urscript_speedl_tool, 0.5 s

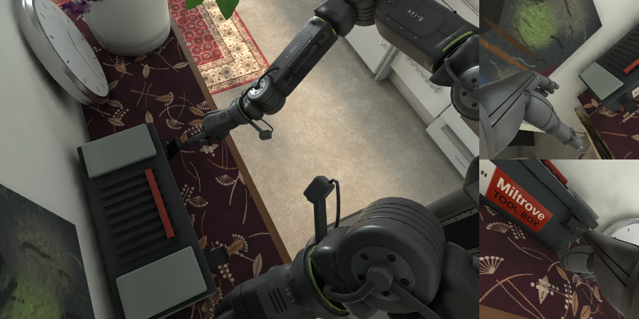R -58 715 394, -25 97 -6, -94 -26 -22, 0, tips 26 70 74, 23 117 86, 4 34 53, -8 32 50, -18 32 46. L 30 421 15, 0 100 0, 92 0 40, 81, tips 13 10 103, 18 -89 104, 3 -90 105, -11 -90 102, -24 -88 86. Camera 783, 2 90 44, 100 -2 0

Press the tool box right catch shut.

speedl(in_tool([0.002, 0.031, -0.019, 0.00, 0.00, 0.00]), a=5) # right
rq_move(255) # right
set_thumb([0.000, 0.000, 0.000]) # right
set_index([-0.006, 0.017, -0.022]) # right
set_middle([0.000, 0.000, 0.000]) # right
set_ring([0.000, 0.000, 0.000]) # right
set_little([0.000, 0.000, 0.000]) # right
speedl(in_tool([0.001, 0.000, 0.000, 0.00, 0.00, 0.00]), a=5) # left
rq_move(0) # left
set_thumb([0.000, 0.000, 0.000]) # left
set_index([0.000, 0.000, 0.000]) # left
set_middle([0.000, 0.000, 0.000]) # left
set_ring([0.000, 0.000, 0.000]) # left
set_little([0.000, 0.000, 0.000]) # left
